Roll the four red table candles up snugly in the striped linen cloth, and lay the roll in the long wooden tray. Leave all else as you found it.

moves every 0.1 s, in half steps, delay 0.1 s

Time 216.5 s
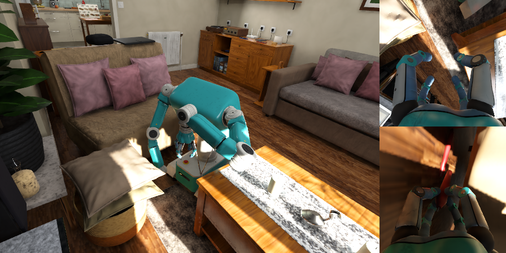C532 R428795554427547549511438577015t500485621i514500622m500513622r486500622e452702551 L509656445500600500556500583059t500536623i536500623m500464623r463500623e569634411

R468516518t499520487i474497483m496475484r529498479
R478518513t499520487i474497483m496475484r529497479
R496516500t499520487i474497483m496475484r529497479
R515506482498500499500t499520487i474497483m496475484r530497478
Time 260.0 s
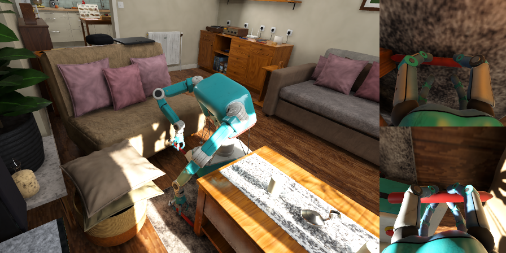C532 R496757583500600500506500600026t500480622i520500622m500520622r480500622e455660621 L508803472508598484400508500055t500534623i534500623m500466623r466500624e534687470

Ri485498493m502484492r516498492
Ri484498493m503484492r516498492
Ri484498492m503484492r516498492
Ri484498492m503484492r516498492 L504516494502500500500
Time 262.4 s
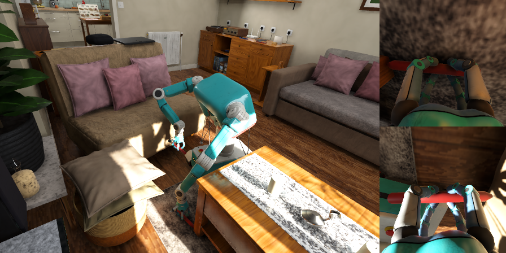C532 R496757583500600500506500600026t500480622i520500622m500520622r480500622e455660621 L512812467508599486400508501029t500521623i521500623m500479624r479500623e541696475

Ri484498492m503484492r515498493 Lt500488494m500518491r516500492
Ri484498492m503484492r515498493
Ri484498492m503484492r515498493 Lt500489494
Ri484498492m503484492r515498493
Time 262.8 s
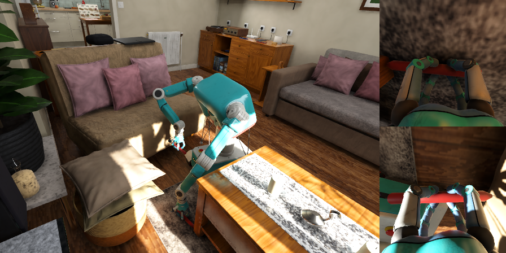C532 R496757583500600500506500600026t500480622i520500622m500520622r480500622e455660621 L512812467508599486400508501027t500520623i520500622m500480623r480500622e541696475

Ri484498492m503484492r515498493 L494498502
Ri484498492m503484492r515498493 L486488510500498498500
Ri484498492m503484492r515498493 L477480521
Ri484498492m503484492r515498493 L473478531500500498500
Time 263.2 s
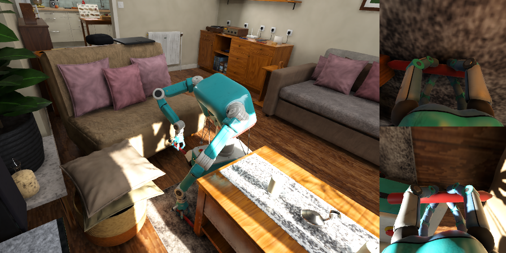C532 R496757583500600500506500600026t500480622i520500622m500520622r480500622e455660621 L511810468508599485400509500027t500520622i520500622m500480623r480500622e540694474

Ri484498492m503484492r515498493 L469474535
Ri484498492m503484492r515498493 L468470543
Ri484498492m503484492r515498493 L466470545502500502500
Ri484498492m503484492r515498493 L466472545
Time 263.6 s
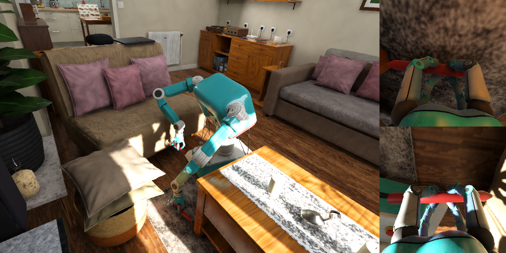C532 R496757583500600500506500600026t500480622i520500622m500520622r480500622e455660621 L506805475509598485400509500027t500520622i520500622m500480623r480500622e534689473

Ri484498492m503484492r515498493 L475480533502500500500
Ri484498492m503484492r515498493 L489492516
Ri484498492m503484492r515498493
Ri484498492m503484492r515498493
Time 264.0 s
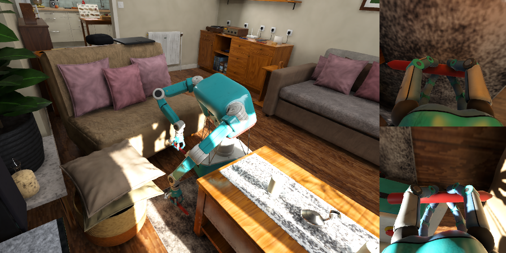C532 R496757583500600500506500600026t500480622i520500622m500520622r480500622e455660621 L500799483509599486400509500027t500520622i520500622m500480623r480500622e530685474

Ri484498492m503484492r515498493
Ri484498492m503484492r515498493 L506514510
Ri484498492m503484492r515498493 L517530525502500498500
Ri484498492m503484492r515498493 L523540537502500496500
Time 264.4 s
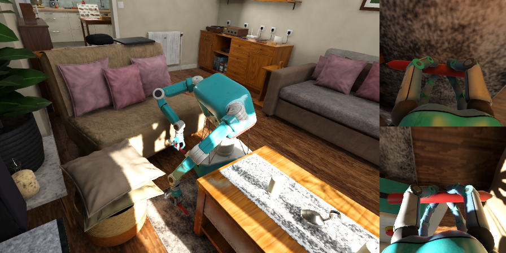C532 R496757583500600500506500600026t500480622i520500622m500520622r480500622e455660621 L500800484509599486400509500027t500520622i520500622m500480623r480500622e530686475

Ri484498492m503484492r515498493 L523540541502500496500
Ri484498492m503484492r515498493 L517536535
Ri484498492m503484492r515498493 L511530526500500498500
Ri484498492m503484492r515498493 L504526514
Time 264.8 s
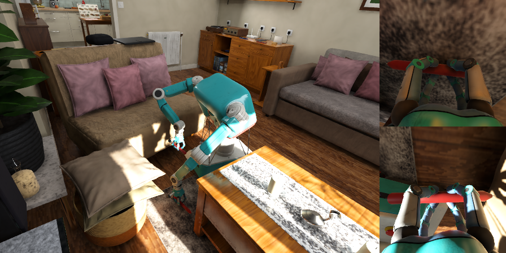C532 R496757583500600500506500600026t500480622i520500622m500520622r480500622e455660621 L505808492511599488401512500027t500520622i520500622m500480623r480500622e534694484

Ri484498492m503484492r515498493 L500522506
Ri484498492m503484492r515498493 L500516500
Ri484498492m503484492r515498493
Ri484498492m503484492r515498493
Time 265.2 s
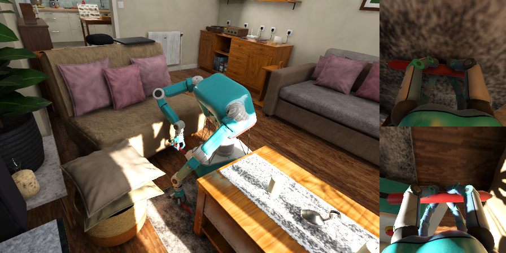C532 R496757583500600500506500600026t500480622i520500622m500520622r480500622e455660621 L506812494512598488401512500027t500520622i520500622m500480623r480500622e537698492

Ri484498492m503484492r515498493
Ri484498492m503484492r515498493
Ri484498492m503484492r515498493
Ri484498492m503484492r515498493 Lt500490495i484501492m499517491r515501493
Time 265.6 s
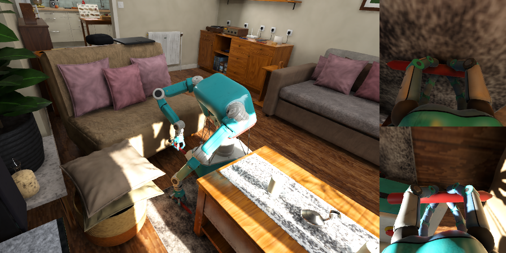C532 R496757583500600500506500600026t500480622i520500622m500520622r480500622e455660621 L506812494512598488401512500027t500520622i520500622m500480623r480500622e537698492

Ri484498492m503484492r515498493 Lt500495498i492500497m500509497r507500497
Ri484498492m503484492r515498493 Lt500501500i500500501m500500501r500500501
Ri484498492m503484492r515498493 L500502498t500502500i501500500m500498500r499500500
Ri484498492m503484492r515498493 Lt500503500i503500500m500498500r498500500
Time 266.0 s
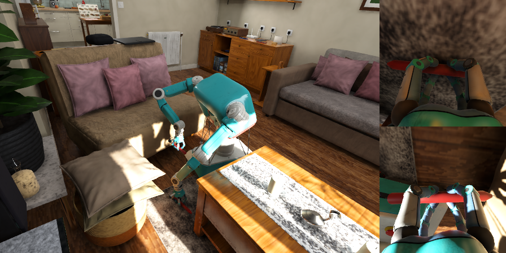C532 R496757583500600500506500600026t500480622i520500622m500520622r480500622e455660621 L506812494512598487401512500029t500520622i521500623m500479623r479500622e537698492

Ri484498492m503484492r515498493 Lt500503500i503500499m500497499r497500499
Ri484498492m503484492r515498494 Lt500508501i509500500m500492500r492500500
Ri484498492m503484492r515498494 Lt500509501i509500500m500491500r490500501
Rt500511495i484498492m503483492r515498493 Lt500510501i506500500m500494500r493500501
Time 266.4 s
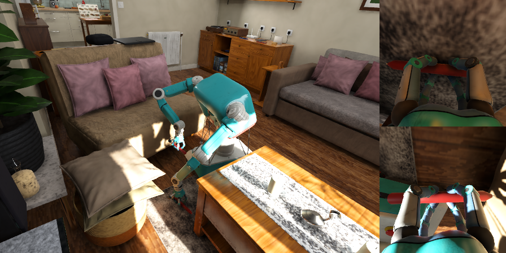C532 R496757583500600500506500600026t500480622i519500622m500520622r480500622e455660621 L506812494512598487401512500037t500525622i525500623m500475623r475500622e537698491

Ri484498492m503483492r515498493 Lt500509501
Ri484498492m503483492r515498493 Lt500508501i501500500r496500501
Ri484498492m503484492r515498493 L502506496504502502500
Ri484498492m503484492r515498493 L510506490508502508500r496500501
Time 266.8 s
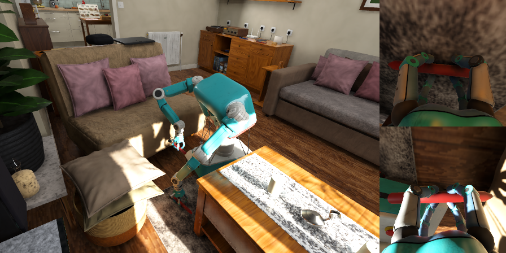C532 R496757583500600500506500600026t500480622i519500622m500520622r480500622e455660621 L506811494512598487401512500049t500532622i531500623m500469623r470500623e537698491

Ri484498492m503484492r515498493 L517506481510500512500t500499500i496500499m500504499r503500499
Ri484498492m503483492r515498493 L523508477514500511500t500491498i489500497m500512497r512500497
Ri484498492m503483492r515498493 L519508479514500511500t500485496i482500494m500518494r520500494e502482456
Ri484498492m503484492r515498493 L513506486510500510500t500486496i483500494m500517494r517500494
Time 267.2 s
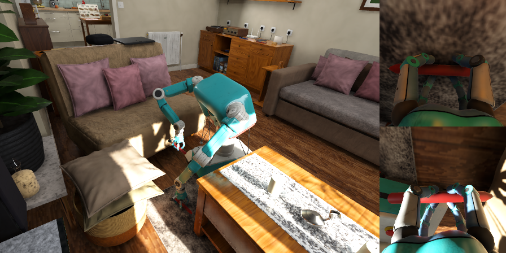C532 R496757583500600500506500600026t500480622i519500622m500520622r480500622e455660621 L509812491505600495400505502045t500531622i527500622m500473622r472500622e537695480

Ri484498492m503484492r515498493 L508504490t500505502i510500503m500490503r490500503
Ri484498492m503484492r515498493 L504504494502500502500t500509503i512500504m500487504r485500504
Ri484498492m503483492r515498493 Lt500509503i514500503m500485503r484500503
Ri484498492m503483492r515498493 Lt500503501i505500501m500494501r494500501
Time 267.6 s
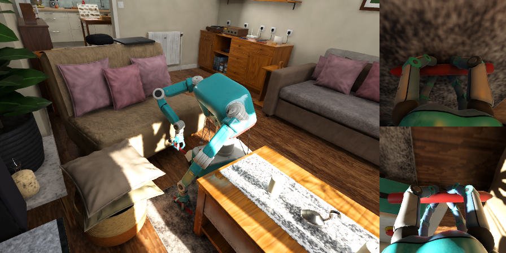C532 R496757583500600500506500600026t500480622i519500622m500520622r480500622e455660621 L512812488500600500400500502043t500529622i527500623m500473623r473500623e538694475

Ri484498492m503484492r515498493 Lr500500499
Ri484498492m503484492r515498493 Lt500498500r501500500
Ri484498492m503484492r515498493 L498506500t500490500i490500500m500510500r509500500
Ri484498492m503483492r515498493 Lt500487499i487500499m500513499r512500500
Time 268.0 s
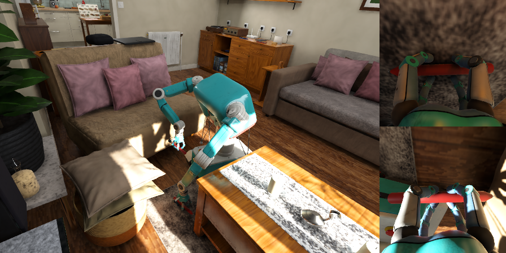C532 R496757583500600500506500600026t500480622i519500622m500520622r480500622e455660621 L512812488500600500400500502051t500531624i532500624m500467624r468500623e538694475

Ri484498492m503483492r515498493 Lt500486500i487500500m500513500r512500500
Ri484498492m503484492r515498493 Lt500491500i487500500m500513500r513500500
Ri484498492m503484492r515498493 L498506500t500498498i496500498m500505498r504500498
Ri484498492m503484492r515498493 L498508500t500493495i490500494m500512494r511500494
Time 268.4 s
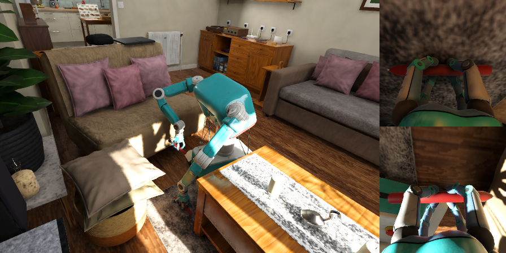C532 R496757583500600500506500600026t500480622i519500622m500520622r480500622e455660621 L511812489500600500400500502029t500520625i520500625m500477625r478500625e538694475

Ri484498492m503484492r515498493 Lt500488492i484500490m500518489r518500489
Ri484498492m503484492r515498493 Lt500487493i484500491m500518490
Ri484498492m503484492r515498493 Lm500517491
Ri484498492m503484492r515498493 Lt500489495m500515493r516500493
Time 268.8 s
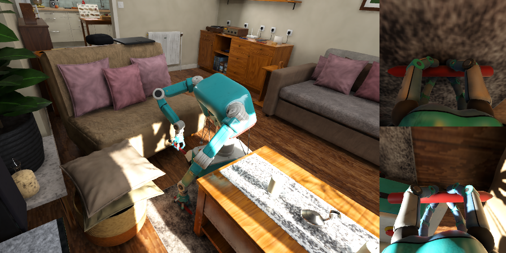C532 R496757583500600500506500600026t500480622i519500622m500520622r480500622e455660621 L511812489500600500400500502025t500519622i519500622m500480622r480500622e538694476

Ri484498492m503484492r515498493 Lr515500493
Ri484498492m503484492r515498493
Ri484498492m503484492r515498493 L496496502500500498500
Ri484498492m503484492r515498493 L490484508496500496500
Ri484498492m503484492r515498493 L483472515494500494500
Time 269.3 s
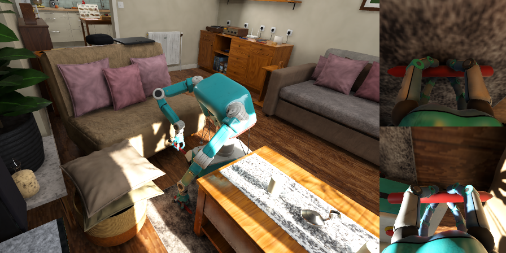C532 R496757583500600500506500600026t500480622i519500622m500520622r480500622e455660621 L511811489501600499400501502025t500519622i519500622m500480622r480500622e538693475

Ri484498492m503484492r515498493 L481466521494502494500
Ri484498492m503484492r515498493 L477458527496504496500
Ri484498492m503484492r515498493 L473448537498506498500
Ri484498492m503484492r515498493 L471440539500508498500
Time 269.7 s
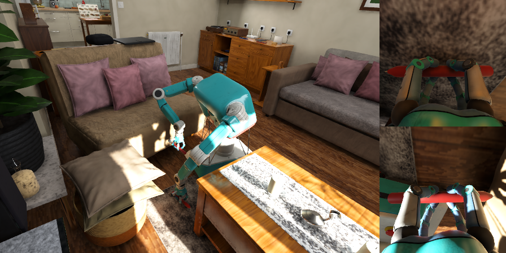C532 R496757583500600500506500600026t500480622i519500622m500520622r480500622e455660621 L507802495504600495400504504025t500519622i519500622m500480622r480500622e531687475

Ri484498492m503484492r515498493 L473436537502510498500
Ri484498492m503484492r515498493 L479428533502510500500
Ri484498492m503484492r515498493 L487420528502510502500i486501493r515501493
Ri484498492m503484492r515498493 L495412520502512502500i486501493r515501493e465422483
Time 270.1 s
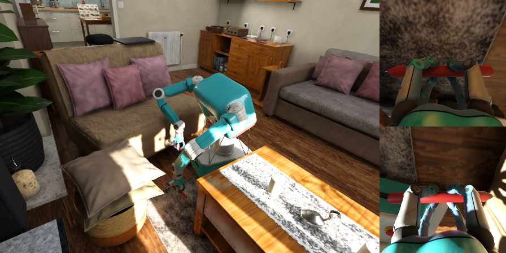C532 R496757583500600500506500600026t500480622i519500622m500520622r480500622e455660621 L501787503504600496401505511025t500519622i519500622m500480622r480500622e523675472

Ri484498492m503484492r515498493 L499408516502512502500i485501493r515501493e469416481
Ri484498492m503484492r515498493 L503404516504512502500i485501493r515501493e475418481
Ri484498492m503484492r515498493 L507404518504512500500i485502493r515501493e481418483
Ri484498492m503484492r515498493 L507404516502512500500i485502493r515502493e486420487
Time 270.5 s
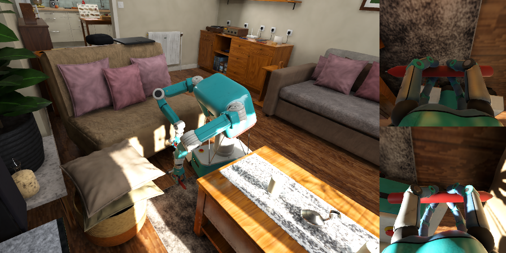C532 R496757583500600500506500600026t500480622i519500622m500520622r480500622e455660621 L501766507502600498402503520025t500519622i519500622m500480622r480500622e518658466

Ri484498492m503484492r515498493 L506404514504512502500i485502493r515502493e490420490
Ri484498492m503484492r515498493 L508404514504512502500i486502493r515502493
Ri484498492m503484492r515498492 L509404518502512502500t500488494i486502493r515502493
Ri484498492m503484492r515498492 L506432514502510502500i485502493r515502493
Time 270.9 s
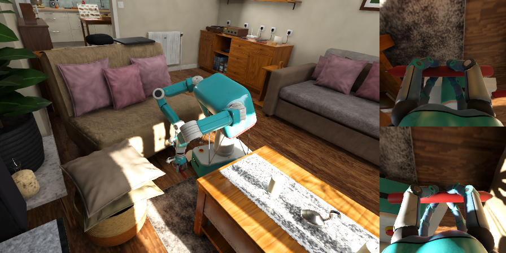C532 R496757583500600500506500600026t500480622i519500622m500520622r480500622e455660621 L503744510500600499404501529025t500519622i519500622m500480622r480500622e517640461

Ri484498492m503484492r515498493 L504472504i485502493r515502493
Ri484498492m503484492r515498493 L502496500i485502493r515502493
Ri484498492m503484492r515498493 Li486502493r515502493
Ri484498492m503484492r515498493 L500502500i486502493r515502493
